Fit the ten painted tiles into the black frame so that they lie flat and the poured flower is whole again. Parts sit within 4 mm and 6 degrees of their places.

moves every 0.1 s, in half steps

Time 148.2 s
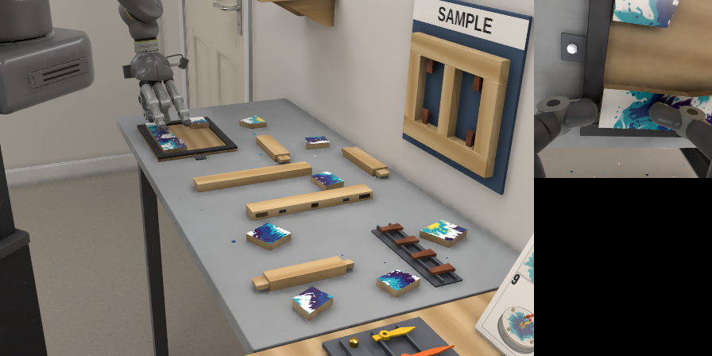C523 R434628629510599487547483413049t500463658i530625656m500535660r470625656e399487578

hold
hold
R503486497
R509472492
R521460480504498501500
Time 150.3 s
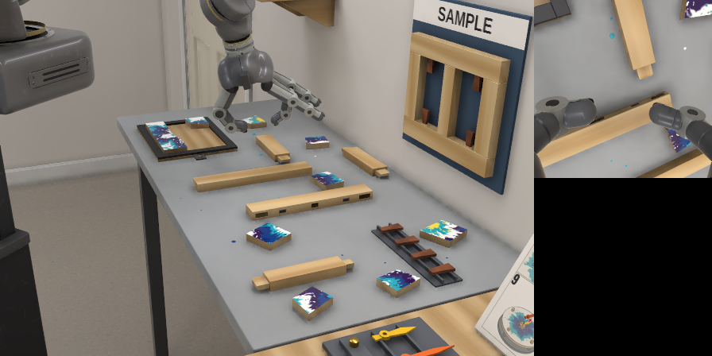C523 R500611570521596518597478505049t500463659i530625656m500535660r470625657e455453534

R583512428476460496500
R583516428479460499500e564524445
R582522430482462504500e571532437
R575528438485466506500e569540437
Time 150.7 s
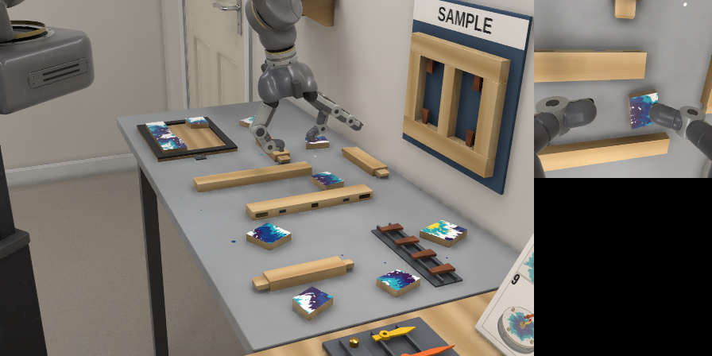C523 R519615554516598508591482537049t500463659i530625656m500535660r470625657e470458522

R562534451492474506500e561542444
R543534466496484505500
R523532480
R511524491500498500500
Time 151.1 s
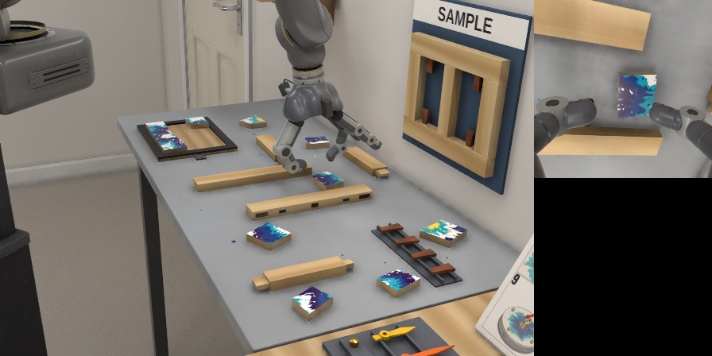C523 R527622548512599507587486547049t500463659i530625656m500535660r470625657e481467513

hold
hold
R498500499
hold
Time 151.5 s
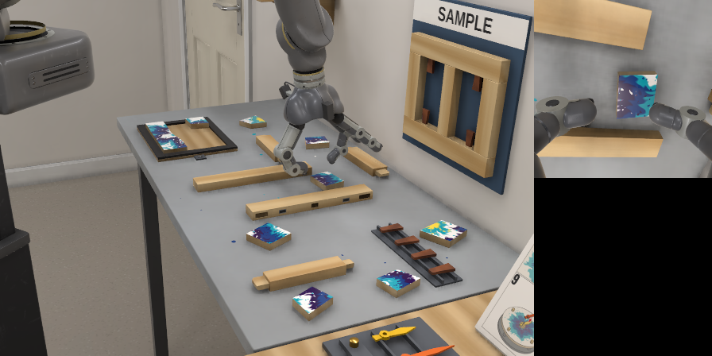C523 R527623547512599507587486548049t500463659i530625656m500535660r470625657e482468513

R506504502
R515508507
R520514511
R523516512
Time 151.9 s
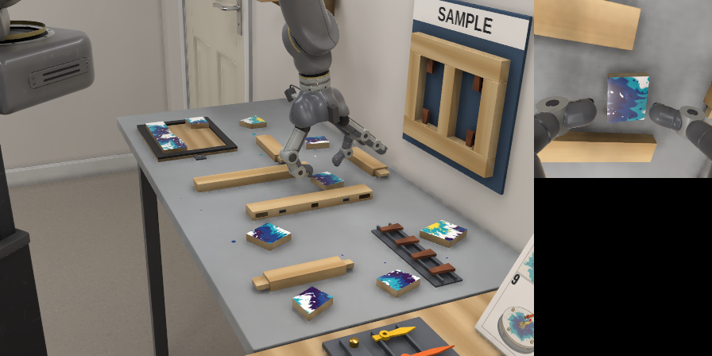C523 R531625549512599507587486548049t500463659i530625656m500535660r470625657e484471513

R516516508
R508518503501502498500
R503522499
R501520498
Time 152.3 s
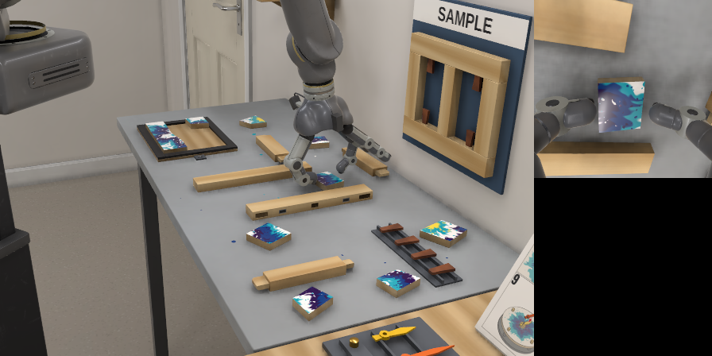C523 R533629550513599507587485547049t500463659i530625656m500535660r470625657e486475515

R500514500
hold
R500500500
hold
hold
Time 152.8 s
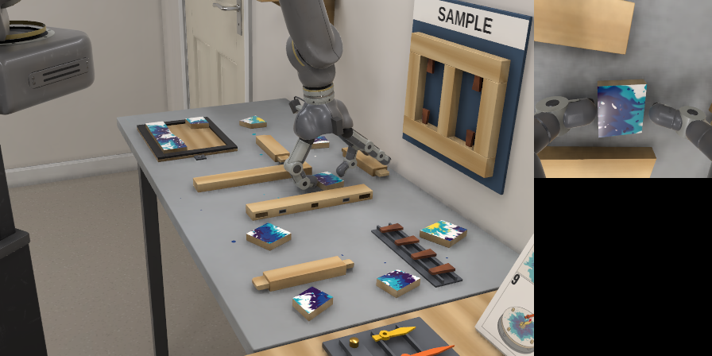C523 R533631550513599507587485547049t500463659i530625656m500535660r470625657e486476515

Rt500505500m500495500
hold
Rt500504499
Rt500504499m500495500
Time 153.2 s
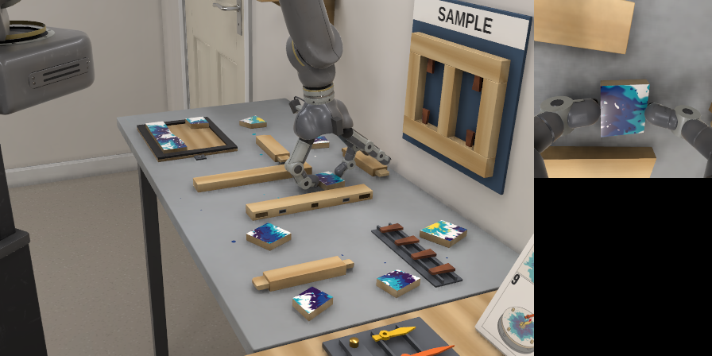C523 R533631550513599507587485547041t500467659i530625656m500531660r470625657e486476515

Rt500506499m500495500
Rt500501500m500499500
Rt500503499i500497503m500495498r500498502
Ri500494505r500496503
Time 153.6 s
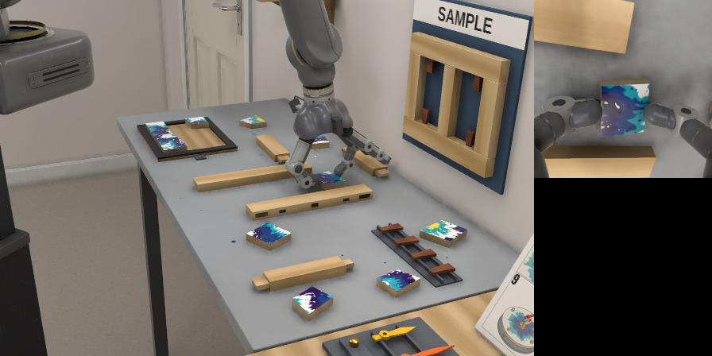C523 R533631550513599507587485547038t500469658i530624657m500529660r470624657e486476515

Rt500503499i500493506m500494498r500496504
Ri500494505r500496503
Rt500504499i500495504m500494498r500494505
Rt500504498i500495504m500493497
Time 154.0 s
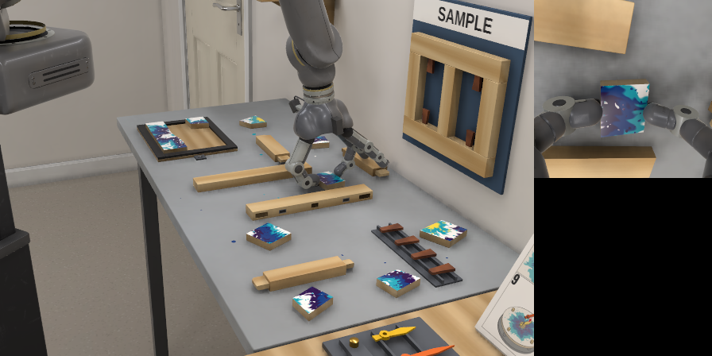C523 R533631550513599507587485547037t500469658i530617664m500529660r470618662e486476515

Rt500505498i500495503m500492497r500494505
R500502500i500509493r500508493
Ri500509492r500507494
Ri500509492r500506495
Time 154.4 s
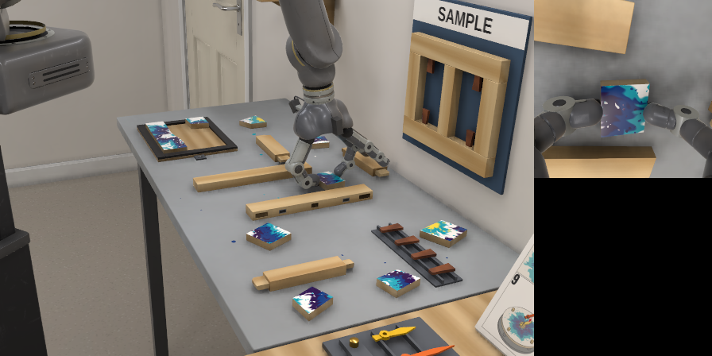C523 R533631550513599507587485547037t500469658i530622660m500529660r470622659e486476515

Ri500503497r500505495
Ri500504497
Ri500504497
hold
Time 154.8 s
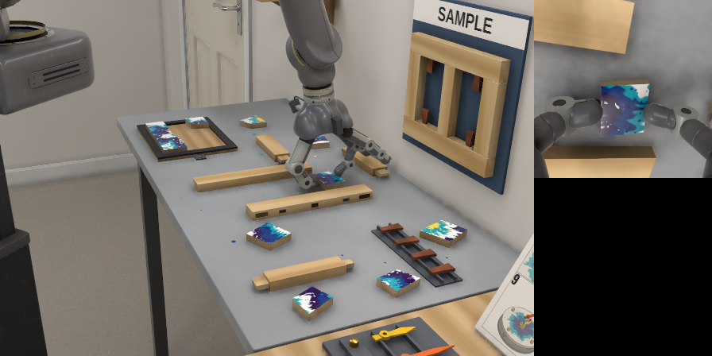C523 R533631550513599507587485547037t500469658i530623659m500529660r470626655e486476515

hold
hold
hold
R494490500
R485476501
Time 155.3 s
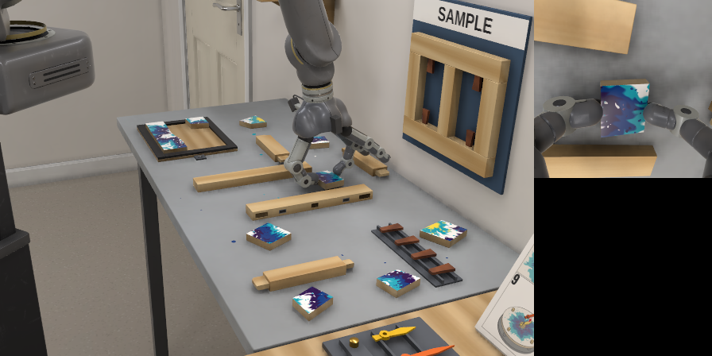C523 R532630550513599507587485547037t500469658i530622659m500529660r470626655e486475515

R472460510500498500500
R460452520501494498500
R443452538502486494500
R428454552503478492500
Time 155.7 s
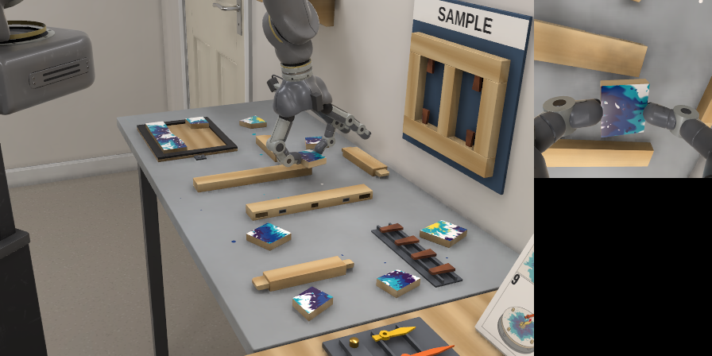C523 R523621554515598509584482552037t500469658i530622659m500529660r470626655e478465518

R422460563503472491500
R421468569503466491500
R420478570504464489500
R421482573504462489500
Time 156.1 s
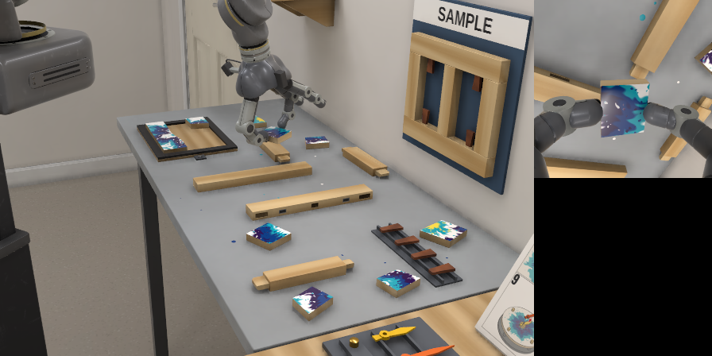C523 R503613571520596518564473572037t500469658i530622660m500529660r470626655e463456530

R422484575501460490500
R425488574501460492500
R427492575500460494500
R424496576498460493500
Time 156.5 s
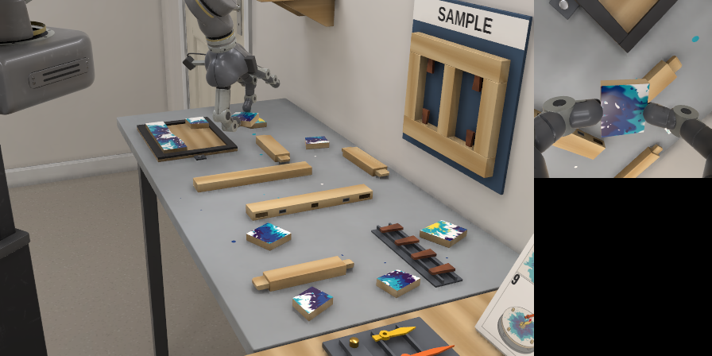C523 R486610588520595525536470588037t500469658i530622660m500529660r470626655e449453541

R426500579497458495500
R426502579494458498500
R430504578494458500500
R430506578493458502500
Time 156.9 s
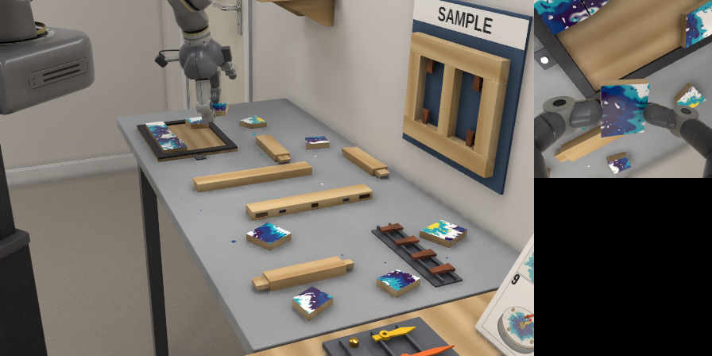C523 R469611606513596526505473596037t500469658i530622660m500529660r470626655e443455548

R430512578490460505500
R432514579489460507500e555548506
R435520575491460510500e559560511
R441526571490464511500e550570521
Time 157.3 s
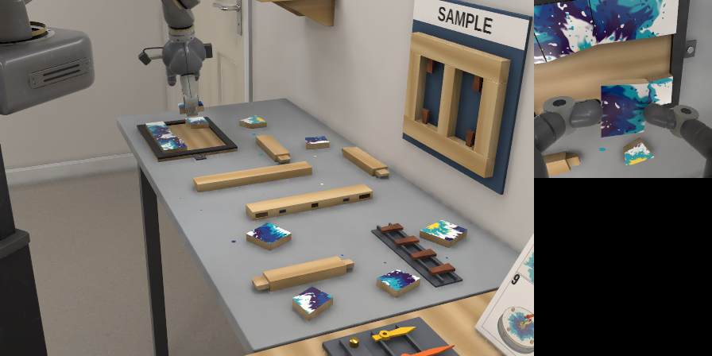C523 R455614621503598520479481596037t500469658i530622660m500529660r470626655e453465550

R448534561492472510500e535572526
R459538548495480509500
R476534528
R490528511
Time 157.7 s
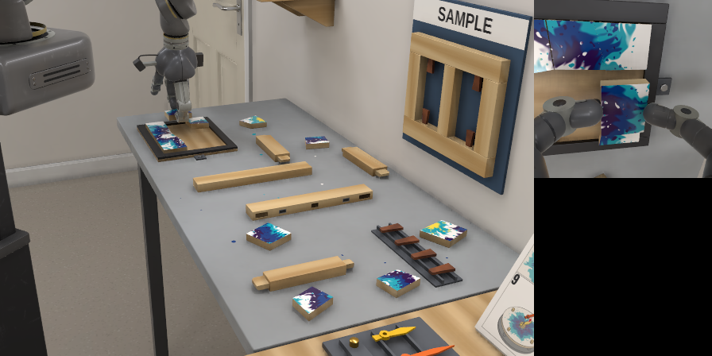C523 R446623632494599515465484592037t500469658i530622660m500529660r470626655e458479557

R494516504502500501500
hold
R502500501
hold
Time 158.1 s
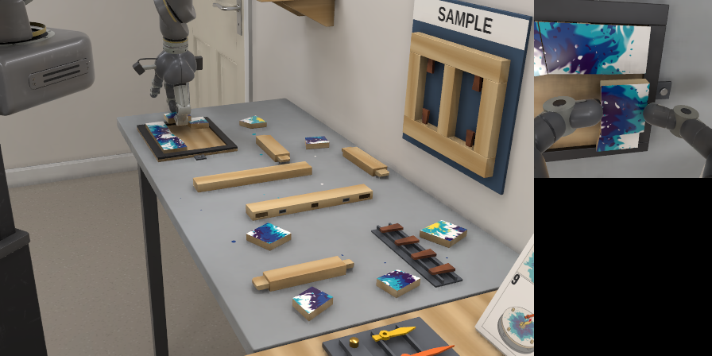C523 R445624632494599515465484592037t500469658i530622660m500529660r470626655e458481558

R501500498
hold
R500500500503498497500
R497502501505498491500
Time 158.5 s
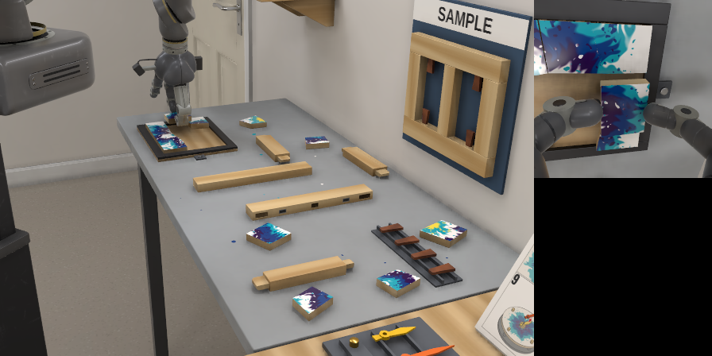C523 R446624632495598517464483592037t500469658i530622660m500529660r470626655e457481558

R494506500506500487500
R494508498507500485500
R498506499506500489500
R500506500502500494500
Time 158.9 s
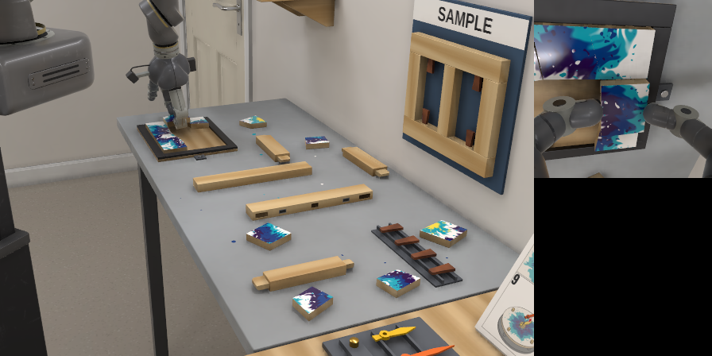C523 R445626632503598521462482591037t500469658i530622660m500529660r470626655e447477562

R501504498
hold
R496500499
R498500499499500502500
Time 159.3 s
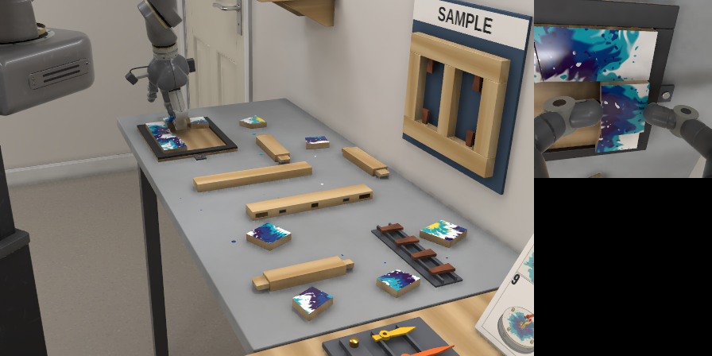C523 R444627632504598521462482591037t500469658i530622660m500529660r470626655e446477563

R502502501497500508500
R504504501493500515500
R504506501492500516500
R504506501496500513500
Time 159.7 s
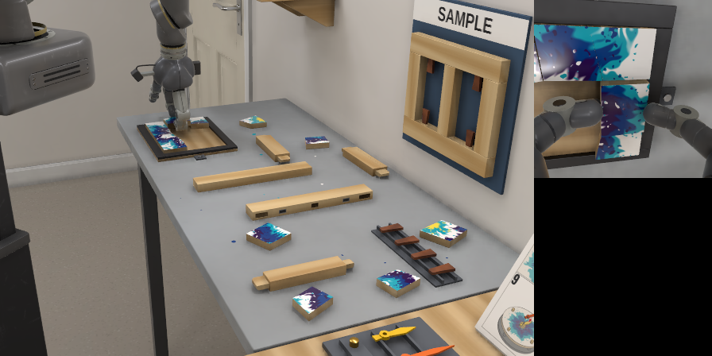C523 R445627632496598517464483592037t500469658i530622660m500529660r470626655e455482560

R500508500
R500512500
R499510502
R499504504
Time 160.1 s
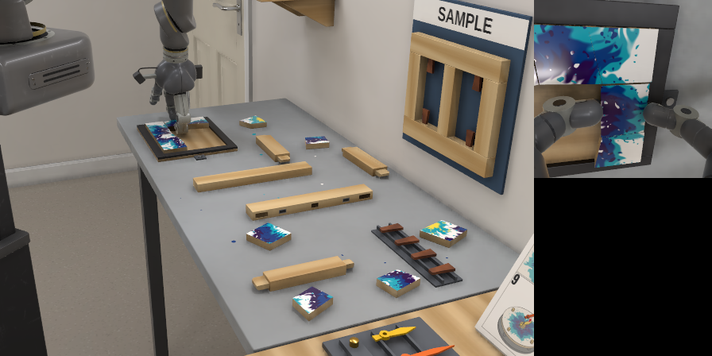C523 R445630632493598516464482592037t500469658i530622660m500529660r470626655e458485559

hold
R499500502499500502500
hold
hold
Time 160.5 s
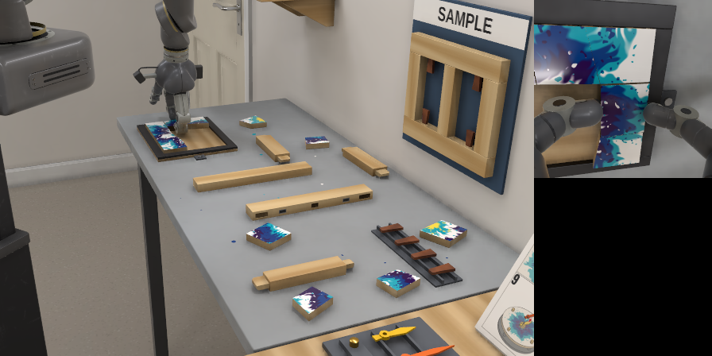C523 R445629633492598516464482592037t500469658i530622660m500529660r470626655e459485559

hold
Rt500502499m500496498
Rt500501500i500501500m500499500
Rt500498500m500502500
Rt500497500m500503500
Rt500496500m500504500
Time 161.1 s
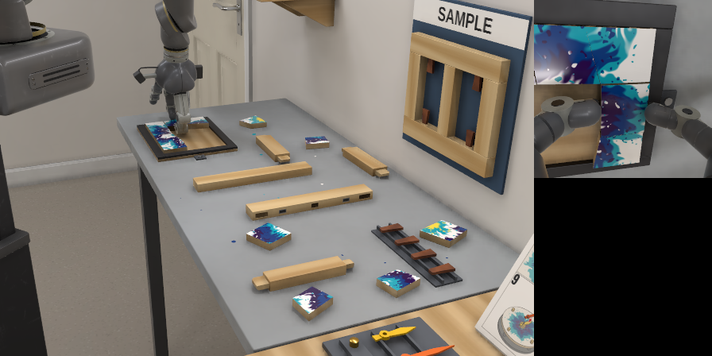C523 R445629633492598516464482592041t500467658i530622659m500531660r470626655e459485559

hold
hold
Ri500501499r500499501
Rt500499500i500502498
hold
Rr500499501
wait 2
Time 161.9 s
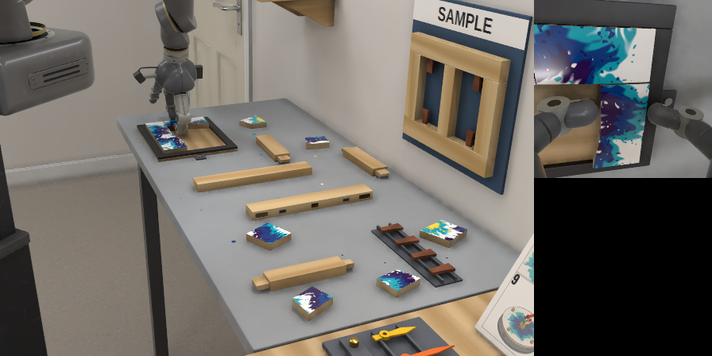C523 R445630633492598516464482592046t500465658i530624657m500534660r470625656e459486559

R503488499
R510474495501500498500
R525464487504502495500
R541462478507502492500
